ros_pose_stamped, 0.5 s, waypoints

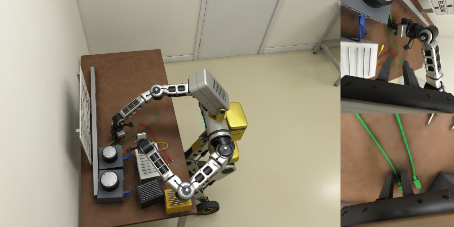R 621 -136 16, 13 5 -99, -39 92 0, 18. L 491 17 239, 19 -69 -70, 1 -71 70, 28. Base. Camera 508 894 1704, -13 -57 -81, -99 16 5
right_pose: {position: {x: 0.6215, y: -0.1364, z: 0.0156}, orientation: {x: -0.199, y: 0.977, z: 0.013, w: 0.069}}
right_gripper: {position: 0.0183}
left_pose: {position: {x: 0.4910, y: 0.0169, z: 0.2393}, orientation: {x: 0.921, y: 0.042, z: 0.083, w: 0.378}}
left_gripper: {position: 0.0280}
base: {forward: 0.0000, left: 0.0000, turn_left: 0.000}

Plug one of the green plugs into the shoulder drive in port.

right_pose: {position: {x: 0.6213, y: -0.1364, z: 0.0137}, orientation: {x: -0.200, y: 0.977, z: 0.013, w: 0.069}}
right_gripper: {position: 0.0003}
left_pose: {position: {x: 0.4910, y: 0.0170, z: 0.2393}, orientation: {x: 0.921, y: 0.042, z: 0.083, w: 0.378}}
